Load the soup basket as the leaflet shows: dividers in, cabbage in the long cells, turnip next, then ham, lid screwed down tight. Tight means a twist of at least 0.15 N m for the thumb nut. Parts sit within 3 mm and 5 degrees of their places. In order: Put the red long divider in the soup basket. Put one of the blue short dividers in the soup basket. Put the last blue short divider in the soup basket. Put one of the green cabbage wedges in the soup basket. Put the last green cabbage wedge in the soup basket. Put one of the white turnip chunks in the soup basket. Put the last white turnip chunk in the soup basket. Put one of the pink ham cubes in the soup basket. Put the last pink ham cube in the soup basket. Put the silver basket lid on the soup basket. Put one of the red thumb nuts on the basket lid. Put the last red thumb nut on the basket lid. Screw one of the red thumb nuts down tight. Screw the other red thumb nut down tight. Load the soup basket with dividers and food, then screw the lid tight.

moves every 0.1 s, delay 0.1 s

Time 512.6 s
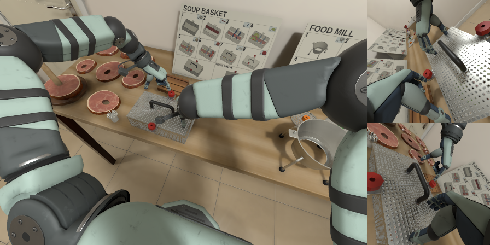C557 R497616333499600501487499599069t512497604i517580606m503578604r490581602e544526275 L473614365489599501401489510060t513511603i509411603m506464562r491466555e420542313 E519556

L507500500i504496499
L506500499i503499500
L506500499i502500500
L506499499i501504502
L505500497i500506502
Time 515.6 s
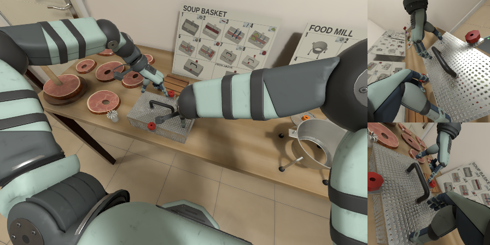C557 R497616333499600501487499599069t512497604i517580606m503578604r490581602e544526275 L470614360489599501401489510059t513511603i515413605m506464562r491466555e415541310 E519556

L503501507i497496498
L504501507i497494498
L505500506i496493497
L506500506i496491496
L501500500500500500500i495490496
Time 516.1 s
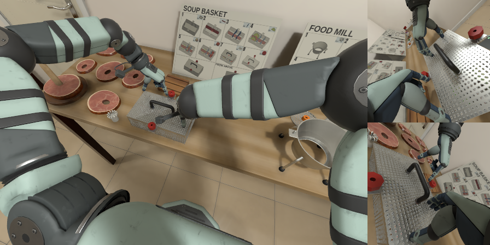C557 R497616334500600501488499599069t512497604i517580606m503578604r490581602e544526276 L471614363489599500401489511058t513511603i515416606m506464562r491466555e418542312 E519556

L499500499i495488495
Li495488495
L502499501501499500500i496489495
hold
Li496490495
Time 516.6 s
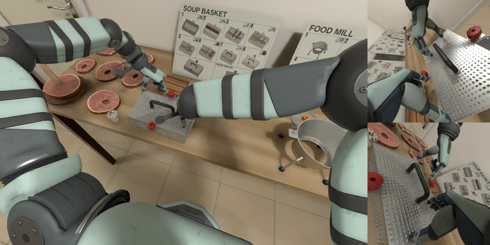C557 R497616333500600501488499599069t512497604i517580606m503578604r490581602e544526276 L470615363489599500401489511059t513511603i513413604m506464562r491466555e418542312 E519556

L503499502i497489495
L501498502
L500495502
L500487501
L501478499
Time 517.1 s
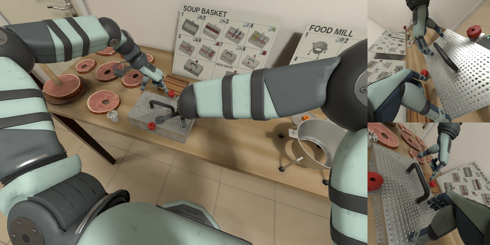C557 R497616333499600501487499599069t512497604i517580606m503578604r490581602e544526275 L469614363489599501401489510061t513511603i511410603m506464562r491466555e417541311 E519556

L502470493i500492496
L501469484i502502501
L499479470i503507504
L497490457i502507504
L495498451500499500500
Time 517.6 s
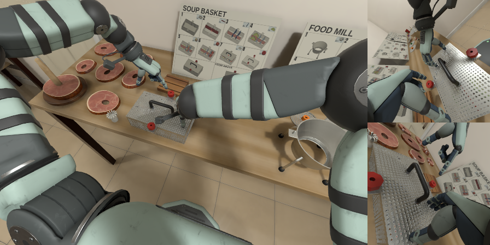C557 R496616333499600501487499599069t513497604i518580606m503578604r490581602e544526275 L469601354489599501401489510062t513511603i512407602m506464562r491466555e413535304 E519556

L494500450e465513476
L496500450e467518478
L498501452e471524483
L498506463e478527491
L498512475e485524496
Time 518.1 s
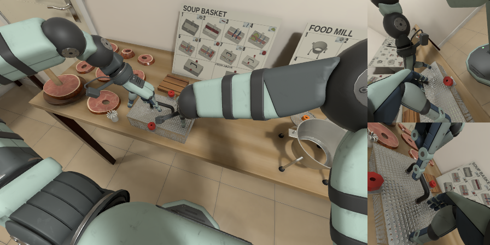C557 R497616334499600501487499599069t512497604i518580606m503578604r490581602e544526276 L467601328489599502401489509060t513511603i512412604m506464562r491466555e395543292 E519556

L499518486i500499500e491518499
L500522493500500500500
L500523498
L500520499
L501513499
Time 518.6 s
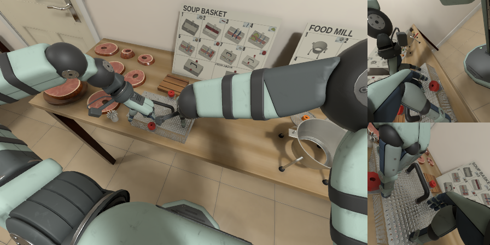C557 R497616334499600501487499599069t512497604i518580606m503578604r490581602e544526276 L466611323489599502401489509060t513511603i512411604m506464562r491466555e390552292 E519556

hold
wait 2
L500500500
L499500500
L496500501
L494500501
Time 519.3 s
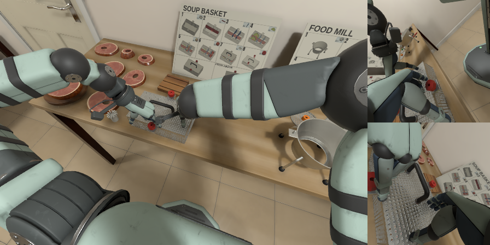C557 R497616333499600501487499599069t512497604i518580606m503578604r490581602e544526276 L466614323489599502401489509060t513511603i512411604m506464562r491466555e390553292 E519556

L493500501
L493500500
L493500496
L493500492
L491500491i501506502
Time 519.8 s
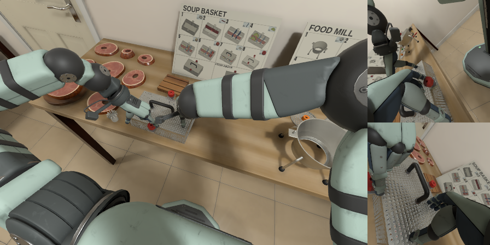C557 R496616333499600501487499599069t513497604i518580606m503578604r490581602e544526275 L462614322490599502401490509063t513511603i512406602m506464562r491466555e388557290 E519556

L489501492i502508504
L488501496i501511505e495517496
L489500500i499512505
L491500505i498511504
L495500508
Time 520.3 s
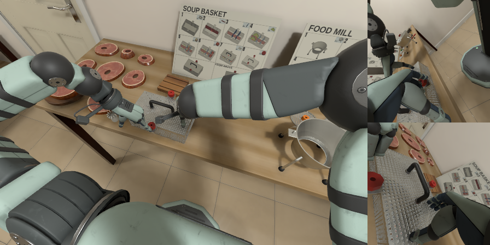C557 R497617334499600501487499599069t512498604i518580606m503578604r490581602e544526276 L457614319490599501401490510060t513511603i515411604m506464562r491466555e385564287 E519556

L499500510i497503501
L502500510i498498499
L505500510i499495498
L507500510i500493498
L510499509i499490497
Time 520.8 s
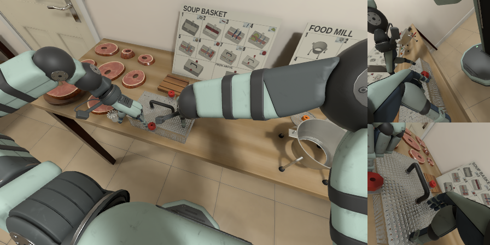C557 R497617334499600501487499599069t512497604i517580606m503578604r490581602e544526276 L456614324489599501401489509056t513511603i513419606m506464562r491466555e386562289 E519556

L513499507i499488496
L514499503i500487496
L512499499i501490496
L508500495i501494497
L505500493i501502501
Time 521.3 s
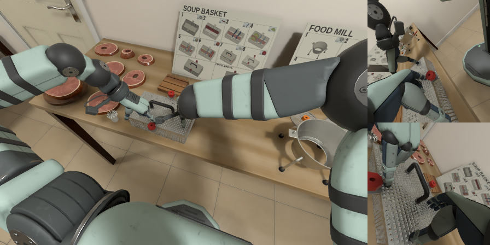C557 R497617333499600501487499599069t513497604i518580606m503578604r490581602e544526275 L461614327489599501401489509062t513511603i512407602m506464562r491466555e389556292 E519556

L502500492i500504502
L500500491i500505502
L497500490
L494501489i501504502
L490501490
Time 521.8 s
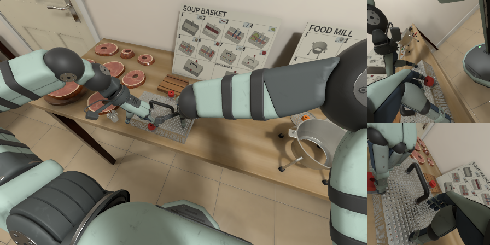C557 R497617333499600501487499599069t513497604i518580606m503578604r490581602e544526275 L462614322490599502401489509062t513511603i511407602m506464562r491466555e388558290 E519556

L488501492i502508504
L488501496i501511505
L489501501i499512504
L492500505i498509503
L495500508
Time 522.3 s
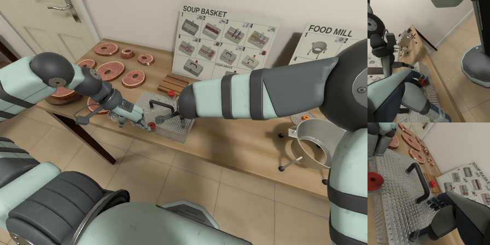C557 R497617334499600501487499599069t512498604i517580606m503579604r490581602e544526276 L457614319490599502401490509060t513511603i515412604m506464562r491466555e385564287 E519556

L498500510i498503501
L501501511i499497499
L505500511i499494498
L508499510
L510499508i500492497
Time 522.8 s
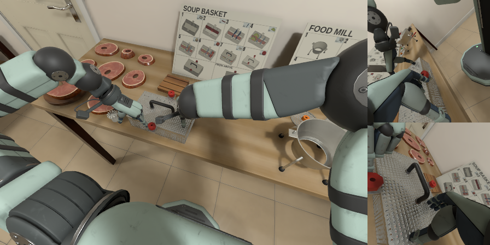C557 R497617334499600501487499599069t512497604i517580606m503578604r490581602e544526276 L456614324489599501401489509057t513511603i513417606m506464562r491466555e386561289 E519556

L512499506i500490497
L512500503i500489496
L511499499i501490496
L509499495i501492497
L506499493
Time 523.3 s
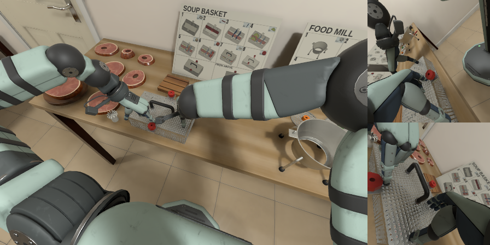C557 R497617333499600501487499599069t512497604i518580606m503578604r490581602e544526275 L461614327489599501401489509061t513511603i512410603m506464562r491466555e389557292 E519556

L502500492
L500500490i500503501
L497500490i500505502
L494500490i500506502
L491501491i501507503
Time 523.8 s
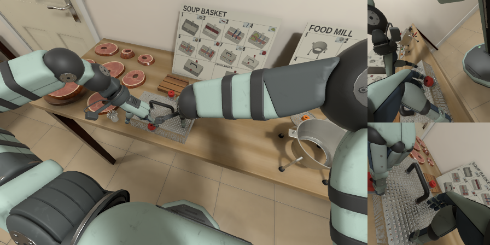C557 R497617333499600501487499599069t513497604i518580606m503578604r490581602e544526276 L462614322490599502401490509063t513511603i512406601m506464562r491466555e388558290 E519556

L489501493i502509504
L488501497i501512505
L489501501i499513505
L493500505i498511503
L496500507
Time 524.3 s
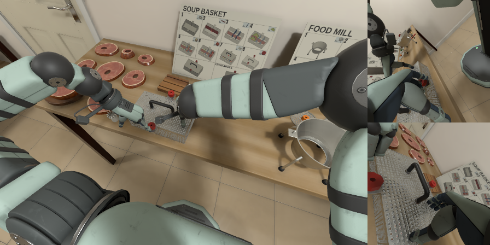C557 R497617334499600501487499599069t512498604i517580606m503579604r490581602e544526276 L457614320490599502401490510060t513511603i516412604m506464562r491466555e385564287 E519556

L499500510i497503501
L501500510i498496499
L505499511i499493498
L508499511i499492497
L511499510i499490497
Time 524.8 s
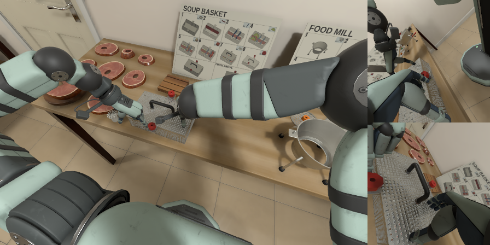C557 R497617334500600501487499599069t512497604i517580606m503578604r490581602e544526276 L456614324489599501401489509056t513511603i513419606m506464562r491466555e386561289 E519556

L512499507i499488496
L512500502i500488496
L510500499i501490496
L507500496i501498499
L505500494i501503501
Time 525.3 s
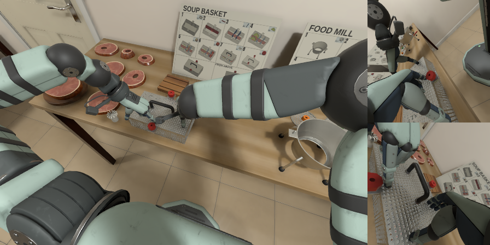C557 R497617333499600501487499599069t512497604i518580606m503578604r490581602e544526276 L461614327489599501401489509062t513511603i512407602m506464562r491466555e389556292 E519556

L502500492i500503501
L499500489i501501501
L496501488
L493501488i503502501
L491501489i504505502
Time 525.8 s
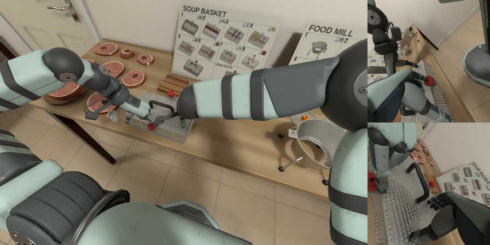C557 R496617333499600501487499599069t513497604i518580606m503578604r490581602e544526275 L462614323490599502401490509062t513511603i510407602m506464562r491466555e387558290 E519556

L489501491i503508504
L488500496i502511505
L489500501i500511504
L492500505i499510503
L495501506
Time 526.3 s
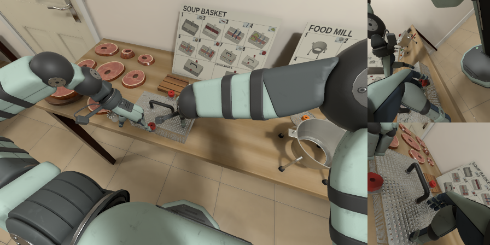C557 R497617334499600501487499599069t512497604i517580606m503578604r490581602e544526276 L457614320490599502401490509060t513511603i516412605m506464562r491466555e385564287 E519556

L498500504i498496499
Li498492497
hold
Li499494498
L501500501i499493498
L502500505i499493497
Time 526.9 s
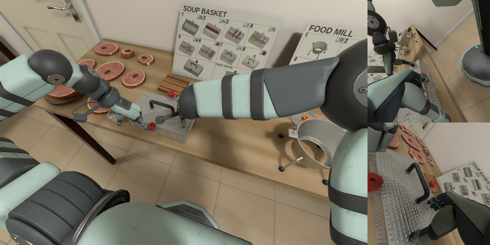C557 R497617334499600501487499599069t512497604i517580606m503578604r490581602e544526276 L455614321489599501401489509058t513511603i513416606m506464562r491466555e385564287 E519556

L503500509i499492497
L506500511i499491497
L509500511i499490496
L512500509i498488495
L514501506i498485495
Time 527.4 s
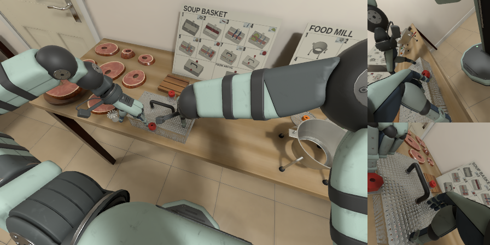C557 R497617334500600501488499599069t512497604i517580606m503578604r490581602e545526276 L457614325489599501401489509057t513511603i514419606m506464562r491466555e387560289 E519556

L513500502i500486495
L510500499i502491496
L507500496i502502501
L505500494i501506503
L503500492i500505502
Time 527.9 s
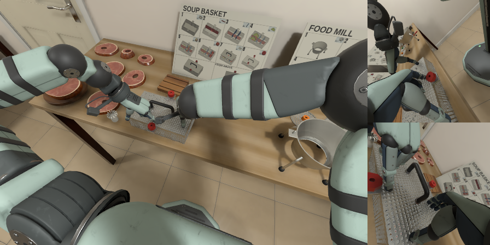C557 R497617333499600501487499599069t513497604i518580606m503578604r490581602e544526276 L462614326489599501401489509063t513511603i512406602m506464562r491466555e389556292 E519556

L501500490
L497500489i501503501
L494499489
L490500490i502505502
L488500493i502507503
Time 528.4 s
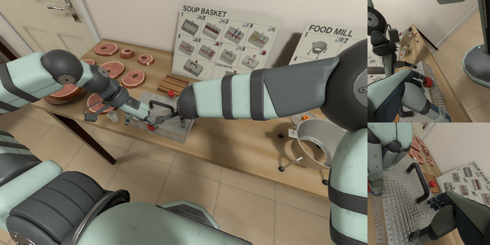C557 R496617333499600501487499599069t513497604i518580606m503578604r490581602e544526275 L461614321490599502401490509063t513511603i512406602m506464562r491466555e387559289 E519556

L488500497i501509504
L490500501i499510504
L493500505i498509503
L495500508i498507502
L498499511
